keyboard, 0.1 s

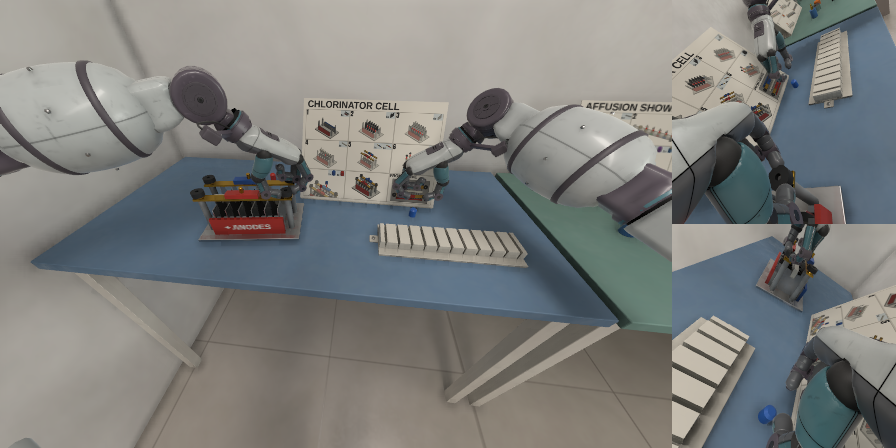R 228 360 530, 1 100 0, -98 0 17, 19, tips 25 31 133, 25 86 135, 9 54 93. L -121 304 466, 0 100 0, -91 0 -42, 11, tips 27 -35 133, 26 -78 135, 9 -56 79. Camera 416, 0 65 76, 100 0 0

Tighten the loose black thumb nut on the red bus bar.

L> e1 x11 thumb -1 0 0
